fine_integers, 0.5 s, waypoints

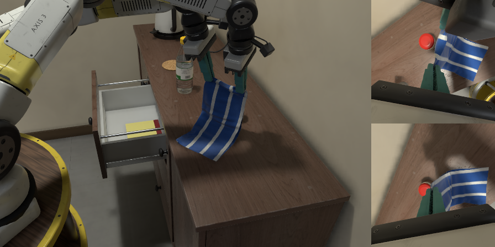R 712 -400 395, 27 1 -96, -96 -3 -27, 4. L 710 -294 405, 25 -15 -96, -97 -6 -25, 4. Camera -87 -698 884, 68 42 -60, 52 -85 0
71178,-39984,39520,-21042,20361,-2811,353,70987,-29377,40458,-21931,21096,-4451,396

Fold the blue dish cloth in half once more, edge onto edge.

69781,-39926,38024,-20943,20640,-2612,561,69756,-29298,38772,-21789,21471,-4178,631
